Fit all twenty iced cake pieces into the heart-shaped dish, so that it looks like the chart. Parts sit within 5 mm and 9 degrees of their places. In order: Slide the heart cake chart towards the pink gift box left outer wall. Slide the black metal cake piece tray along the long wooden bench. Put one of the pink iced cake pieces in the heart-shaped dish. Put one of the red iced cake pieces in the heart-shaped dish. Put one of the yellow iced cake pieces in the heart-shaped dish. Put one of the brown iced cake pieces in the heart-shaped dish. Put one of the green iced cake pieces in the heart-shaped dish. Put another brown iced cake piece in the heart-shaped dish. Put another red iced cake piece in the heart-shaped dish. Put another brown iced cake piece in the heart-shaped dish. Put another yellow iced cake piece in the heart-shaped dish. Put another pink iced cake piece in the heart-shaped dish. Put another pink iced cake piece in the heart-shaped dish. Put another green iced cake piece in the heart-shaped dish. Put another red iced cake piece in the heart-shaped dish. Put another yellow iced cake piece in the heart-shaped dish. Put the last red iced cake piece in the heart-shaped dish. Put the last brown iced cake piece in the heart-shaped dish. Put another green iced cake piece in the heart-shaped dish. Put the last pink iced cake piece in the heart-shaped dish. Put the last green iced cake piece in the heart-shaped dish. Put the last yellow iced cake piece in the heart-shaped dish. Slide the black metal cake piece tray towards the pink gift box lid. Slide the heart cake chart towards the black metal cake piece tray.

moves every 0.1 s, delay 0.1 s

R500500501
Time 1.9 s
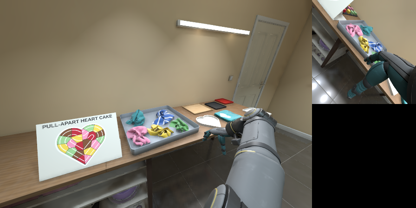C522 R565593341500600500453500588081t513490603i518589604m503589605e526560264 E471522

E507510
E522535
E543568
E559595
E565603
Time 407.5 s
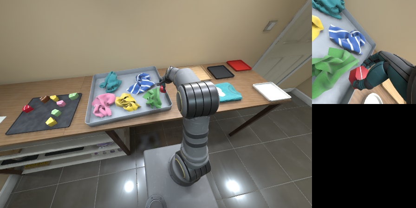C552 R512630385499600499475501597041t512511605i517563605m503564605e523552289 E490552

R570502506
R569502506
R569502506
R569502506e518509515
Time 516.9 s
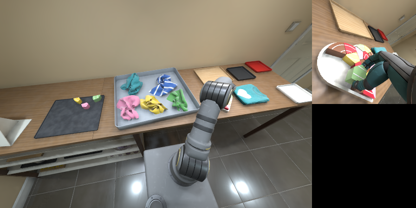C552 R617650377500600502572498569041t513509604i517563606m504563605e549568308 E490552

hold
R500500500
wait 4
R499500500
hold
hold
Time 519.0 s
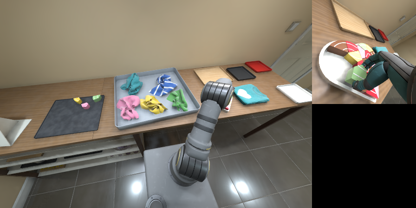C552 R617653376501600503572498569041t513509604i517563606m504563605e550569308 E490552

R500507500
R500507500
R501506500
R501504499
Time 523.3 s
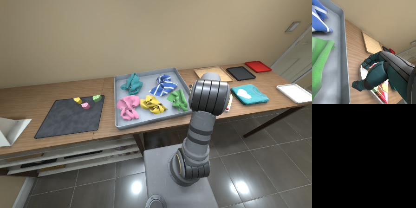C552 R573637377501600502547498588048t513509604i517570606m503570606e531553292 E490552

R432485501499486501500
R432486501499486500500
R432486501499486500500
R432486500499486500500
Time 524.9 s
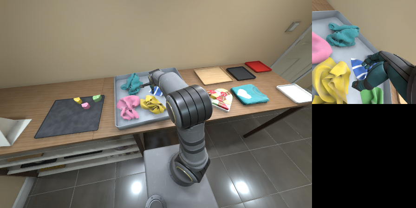C552 R489628379500600500489500599048t513509604i517570606m503570606e515551283 E490552

R430499500500485501500
R431499500500485500500e474514511
R432500501500486501500
R436500501500487500500
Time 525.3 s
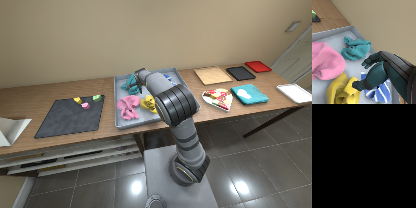C552 R468628379500600500473500596048t513509604i517570606m503570606e509554287 E490552

R443500501500488501500
R455500500500491501500
R469499500501493501500
R482499500
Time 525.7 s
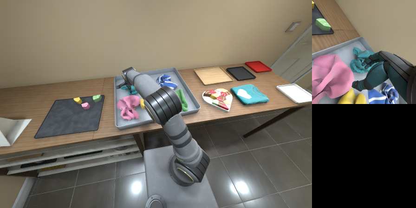C552 R451628379500600500462500593048t513509604i517570606m503570606e502559291 E490552

hold
hold
hold
R501500500
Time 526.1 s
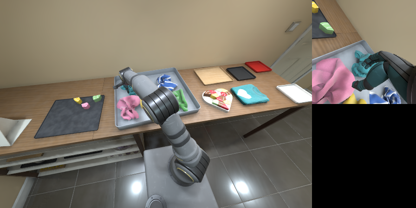C552 R447628379499600501460499591048t513509604i517570606m503570606e500561292 E490552

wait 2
B500505500
B501515500
B502527500
B503538500
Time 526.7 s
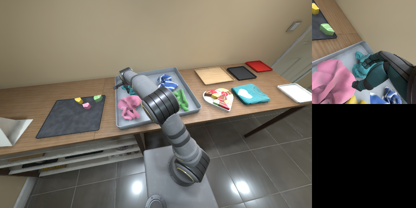C552 R447628379499600501460499591048t513509604i517570606m503570606e500561292 E490552

B503548500
B504556500
B504562500
B505567500
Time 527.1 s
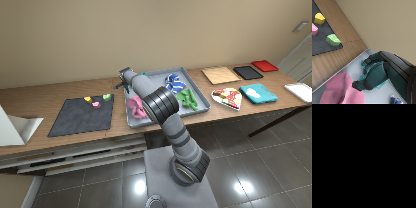C552 R447628379499600501460499591048t513509604i517570606m503570606e503561292 E490552

B505571500
B505572499
B505570499
B505567500
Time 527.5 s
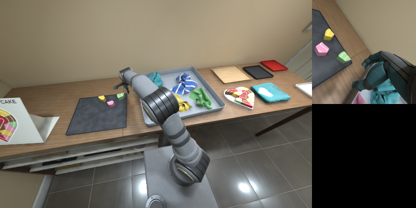C552 R447628379500600501460499591048t513509604i517570606m503570606e504561292 E490552

B504562500
B503556500
B503548500
B503538500
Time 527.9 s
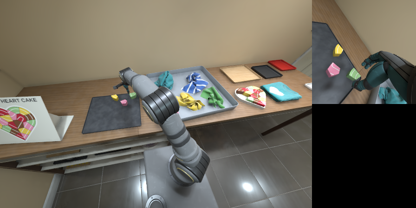C552 R447628379500600501460499592048t513509604i517570606m503570606e503561292 E490552

B502527500
B501515500
hold
hold
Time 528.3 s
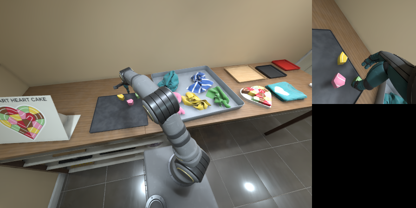C552 R448628379500600501460499592048t513509604i517570606m503570606e501560292 E490552

hold
hold
R500504500
R500509500
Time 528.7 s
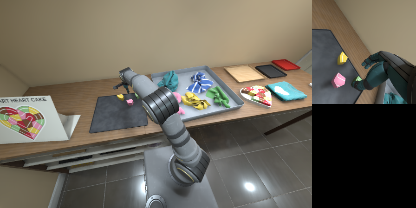C552 R447628379499600501460499591048t513509604i517570606m503570606e500561292 E490552

R499519499
R498529499
R497540498499500500500
R498547498
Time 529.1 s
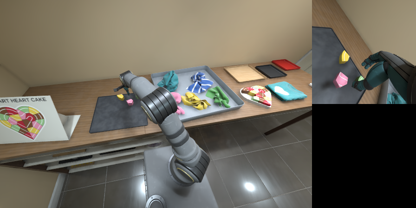C552 R446634379499600501460499592048t513509604i517570606m503570606e499562292 E490552

R499548499
R500544500
R501535500
R501524500
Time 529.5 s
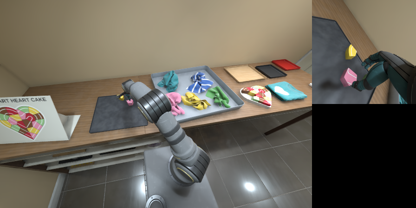C552 R446648379500600500460500592048t513509604i517570606m503570606e496566295 E490552

R501513500
hold
hold
hold
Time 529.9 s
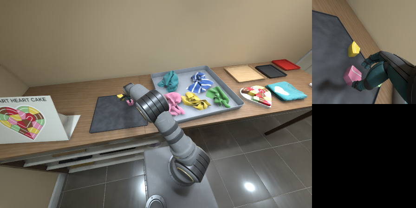C552 R446653379500600500460500592048t513509604i517570606m503570606e494568297 E490552

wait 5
R501500500
R501502500
R502506501
R502509501500500499500
R502512501
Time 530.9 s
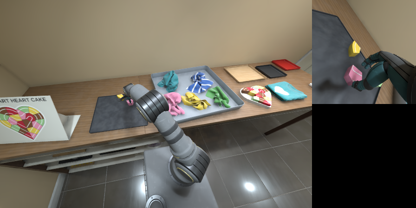C552 R446654379500600500460500592048t513509604i517570606m503570606e494568297 E490552

R501514501
R501514501
R500513501
R501510501
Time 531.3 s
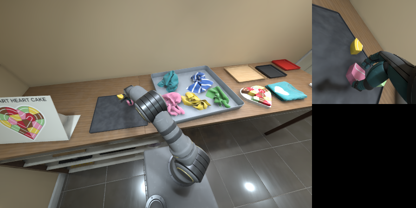C552 R446658379500600500460500592048t513509604i517570606m503570606e493570298 E490552

R501507500
hold
R501502500
hold
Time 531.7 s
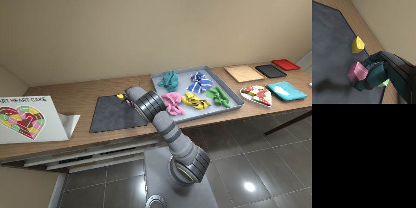C552 R446661379500600500460500592048t513509604i517570606m503570606e492572299 E490552

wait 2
Rt500503500i500498500m500497500
Rt500505500i500496500m500495500
Rt500505500m500495500
Rt500505500i500495500m500494500
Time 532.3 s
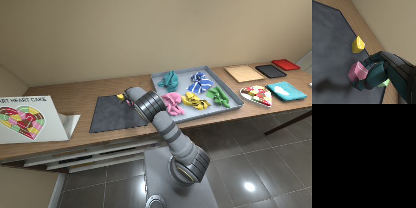C552 R446661379500600500460500592044t513511604i517568606m503567606e492572299 E490552

Rt500504500i500495500m500494500
Rt500499500i500494500m500499500
Ri500496500
Rt500505499i500498499m500497499
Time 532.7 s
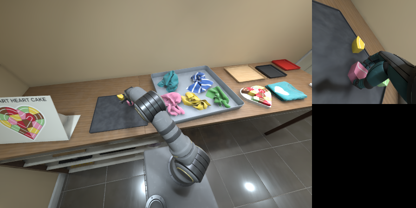C552 R446661379500600500460500592037t513513605i517563606m503563606e492572299 E490552

Rt500508499i500498499
hold
hold
R501495500m500497499
R501490500
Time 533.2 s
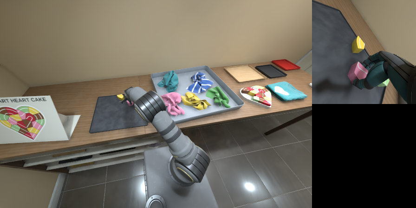C552 R446661379500600500460500592036t513514604i517562605m503563606e492572299 E490552

R501480500
R501470500
R501459500
R501452500
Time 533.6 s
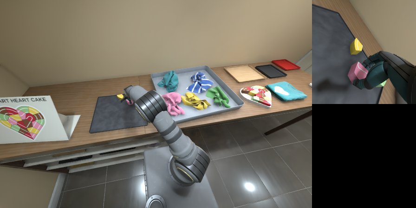C552 R446656379500600500460500592036t513514604i517562605m503563605e493570298 E490552

R501448500
R501448500
R501451501
R501456501
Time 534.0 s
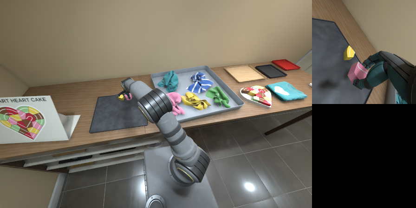C552 R446642379500600500460500592036t513514604i517562605m503563605e497564294 E490552

R501465501
R501475500
R501485500
hold
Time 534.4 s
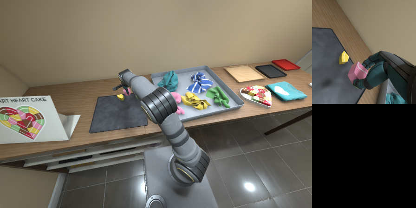C552 R446630379500600500460500592036t513514604i517562605m503563605e499562292 E490552

hold
hold
hold
B500498500
B500491500
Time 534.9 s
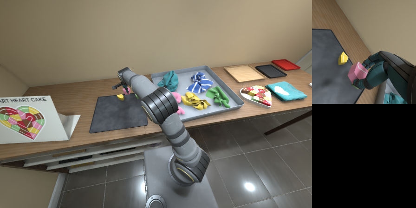C552 R446628379500600500460500592036t513514604i517562605m503563605e499561292 E490552

B500480500
B499468500
B499457500
R502499500 B499448500
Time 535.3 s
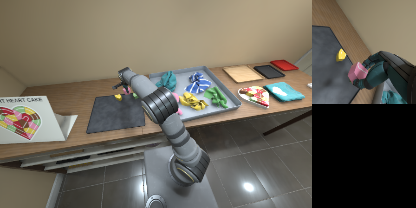C552 R447628379501600500460500592036t513514604i517562605m503563605e500561292 E490552

B499441501
B499436501
B499431500
B499428500
